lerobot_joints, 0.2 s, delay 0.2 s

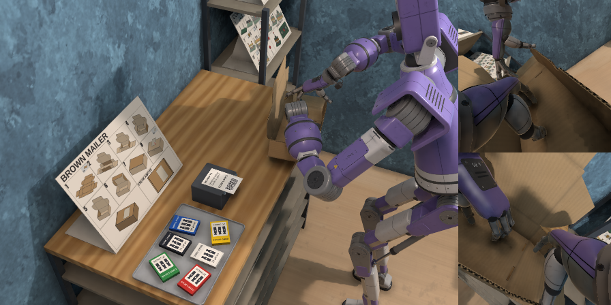R joints 71 58 -67 134 30 -78 65, 422 -152 872, -3 -1 -100, 99 13 -3, 96, tips -17 -25 108, 21 91 125, 4 156 99, -12 91 121. L joints 61 31 -52 111 57 -68 -28, 432 -1 838, 14 0 -99, -13 99 -1, 54, tips 15 -12 124, 21 -81 125, 4 -82 125, -13 -82 122. Torso joints 430. Base. Camera 67 1389 2067, 30 -66 -68, -91 -41 0
{"right_j1.pos": 70.6, "right_j2.pos": 57.6, "right_j3.pos": -67.0, "right_j4.pos": 133.6, "right_j5.pos": 30.4, "right_j6.pos": -78.0, "right_j7.pos": 65.1, "right_grip.pos": 100, "right_thumb_x.pos": -17.2, "right_thumb_y.pos": -25.4, "right_thumb_z.pos": 108.0, "right_index_x.pos": 21.3, "right_index_y.pos": 91.1, "right_index_z.pos": 125.1, "right_middle_x.pos": 4.0, "right_middle_y.pos": 155.7, "right_middle_z.pos": 99.4, "right_ring_x.pos": -12.3, "right_ring_y.pos": 91.2, "right_ring_z.pos": 121.5, "left_j1.pos": 60.8, "left_j2.pos": 30.6, "left_j3.pos": -52.2, "left_j4.pos": 110.6, "left_j5.pos": 57.0, "left_j6.pos": -68.2, "left_j7.pos": -27.9, "left_grip.pos": 56, "left_thumb_x.pos": 14.9, "left_thumb_y.pos": -12.2, "left_thumb_z.pos": 124.1, "left_index_x.pos": 20.8, "left_index_y.pos": -81.1, "left_index_z.pos": 125.4, "left_middle_x.pos": 4.3, "left_middle_y.pos": -81.6, "left_middle_z.pos": 125.0, "left_ring_x.pos": -12.9, "left_ring_y.pos": -82.1, "left_ring_z.pos": 121.6, "t1.pos": 430.0, "forward.pos": 0.0, "left.pos": 0.0, "turn_left.pos": 0.0}

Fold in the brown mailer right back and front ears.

{"right_j1.pos": 70.6, "right_j2.pos": 57.6, "right_j3.pos": -67.0, "right_j4.pos": 133.3, "right_j5.pos": 30.6, "right_j6.pos": -77.7, "right_j7.pos": 64.9, "right_grip.pos": 100, "right_thumb_x.pos": -25.6, "right_thumb_y.pos": -18.1, "right_thumb_z.pos": 106.5, "right_index_x.pos": 21.4, "right_index_y.pos": 91.7, "right_index_z.pos": 125.3, "right_middle_x.pos": 4.2, "right_middle_y.pos": 158.2, "right_middle_z.pos": 95.1, "right_ring_x.pos": -12.2, "right_ring_y.pos": 91.1, "right_ring_z.pos": 121.5, "left_j1.pos": 60.4, "left_j2.pos": 30.3, "left_j3.pos": -52.7, "left_j4.pos": 109.5, "left_j5.pos": 56.3, "left_j6.pos": -67.9, "left_j7.pos": -28.4, "left_grip.pos": 55, "left_thumb_x.pos": 15.1, "left_thumb_y.pos": -14.8, "left_thumb_z.pos": 124.1, "left_index_x.pos": 21.9, "left_index_y.pos": -85.0, "left_index_z.pos": 125.6, "left_middle_x.pos": 4.3, "left_middle_y.pos": -81.4, "left_middle_z.pos": 125.0, "left_ring_x.pos": -12.9, "left_ring_y.pos": -82.2, "left_ring_z.pos": 121.6, "t1.pos": 429.5, "forward.pos": 0.0, "left.pos": -0.1, "turn_left.pos": 0.0}
